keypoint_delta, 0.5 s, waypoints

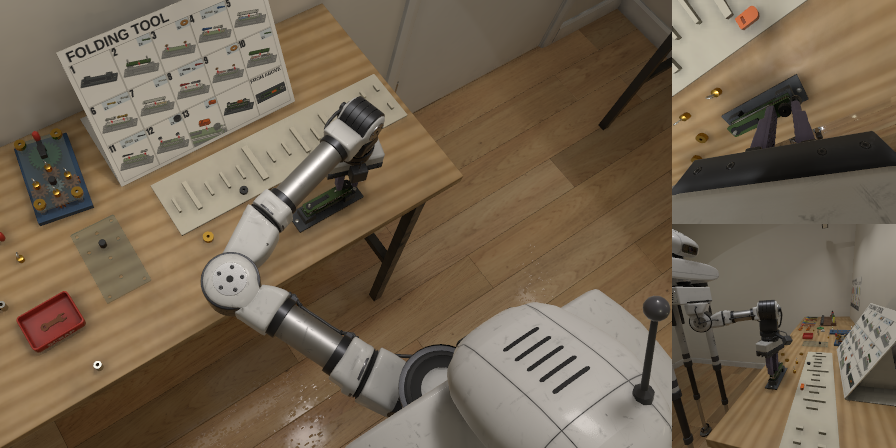R 143 1230 682, 0 100 0, 95 0 31, 22. Base. Camera 2143, 9 90 43, 100 -10 0

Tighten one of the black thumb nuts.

R499499501535501470467501527 B500500500
